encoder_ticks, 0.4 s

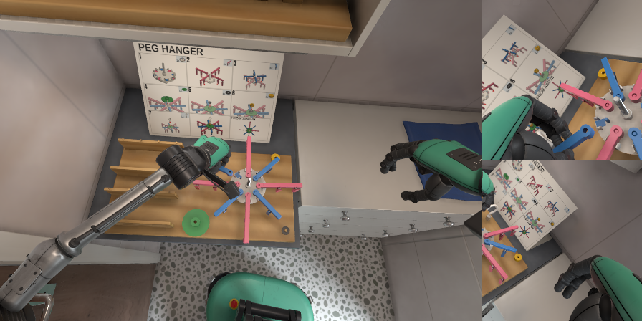R joints 158 35 -134 111 -60 46 -151, 451 -68 347, -1 -1 -100, 87 50 -2, 40, tips 15 19 124, 23 74 125, 7 74 125, -10 41 66, -22 39 60. L joints 108 78 -109 115 77 -51 23, 486 287 152, -1 2 -100, -95 32 2, 7, tips 15 -37 124, 23 -59 125, 6 -58 125, -10 -43 56, -22 -42 51. Torso joints 324. Base. Camera 256 215 747, 40 2 -92, 18 -98 6
3845,2448,527,3315,1370,2572,328,40,15,19,124,23,74,125,7,74,125,-10,41,66,-22,39,60,3273,2933,808,3352,2924,1470,2309,7,15,-37,124,23,-59,125,6,-58,125,-10,-43,56,-22,-42,51,324,0,0,2048

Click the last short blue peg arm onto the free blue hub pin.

3850,2449,530,3314,1373,2577,327,40,15,19,124,24,74,126,7,74,125,-10,41,66,-22,39,60,3253,2854,790,3271,3073,1544,2075,0,16,-56,117,22,-48,121,5,-49,120,-10,-43,55,-21,-42,51,321,0,0,2048
